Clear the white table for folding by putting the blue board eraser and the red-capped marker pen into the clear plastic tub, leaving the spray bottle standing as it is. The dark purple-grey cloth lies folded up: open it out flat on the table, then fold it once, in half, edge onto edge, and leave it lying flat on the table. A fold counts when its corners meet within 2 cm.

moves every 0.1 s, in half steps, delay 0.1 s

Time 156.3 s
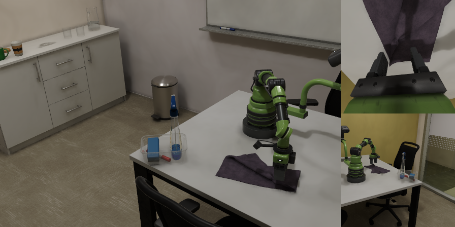C528 R596726552500600500541500591056

R483450557500534500500
R478476571500542500494
R476494578502546501500
R477500583502548501494
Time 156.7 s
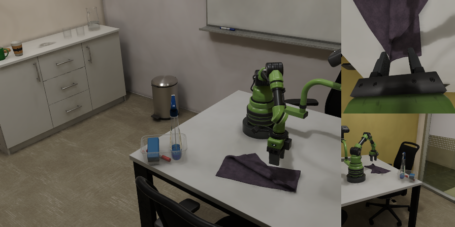C528 R592720563500600499560501580045

R474502584502548501500
R476502585502548501495
R474502584501548498500
R474502584501548498494
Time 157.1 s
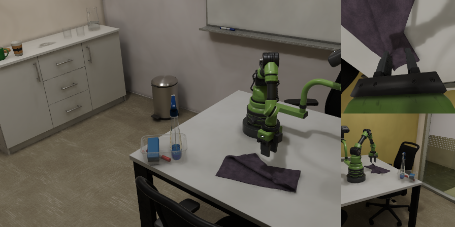C528 R587720579500600499582500557028

R474502584500548500500
R474502584502546501495
R475502582502546501500
R476502578502544501500
